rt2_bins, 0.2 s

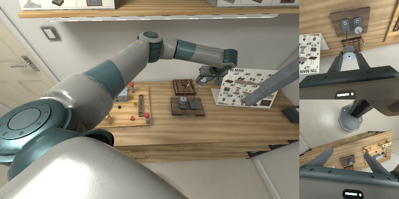R 410 -109 1360, -4 19 -98, -26 95 20, 128. L 777 112 1068, 38 27 -88, -57 82 0, 48. Base. Head 36 51. Camera 119 43 1583, 50 37 -78, 59 -81 0

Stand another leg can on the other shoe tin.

0 128 128 128 128 128 128 0 129 128 127 128 128 128 179 128 128 128 128 128
